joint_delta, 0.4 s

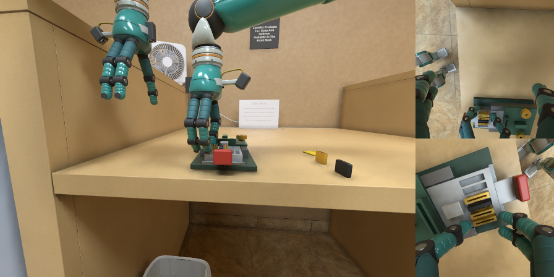R joints 134 62 -101 102 -69 76 102, 507 -135 905, -2 1 -100, -77 64 2, 37, tips 0 -27 145, 12 26 147, -12 27 146. L joints 149 34 -111 67 -48 82 27, 561 -4 1001, 0 0 -100, 90 -43 0, 126, tips 0 75 145, 12 -74 147, -12 -74 147. Torso joints 379. Head -18 8. Camera 183 -29 963, 94 -31 -14, -31 -95 0

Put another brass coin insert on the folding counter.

R500500500500500500500487t500507500i500494500m500492500
